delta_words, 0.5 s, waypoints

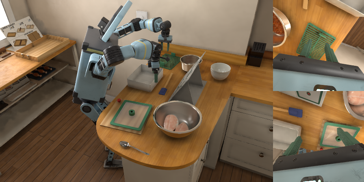R 76 867 1349, 0 100 0, 5 0 -100, 110. L 193 924 1852, 0 100 0, -94 0 34, 40. Base. Camera 1107, -3 59 81, 100 6 0

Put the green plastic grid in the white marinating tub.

R right 0 L left 7 down 27 away 11 ccw 32 B500500500
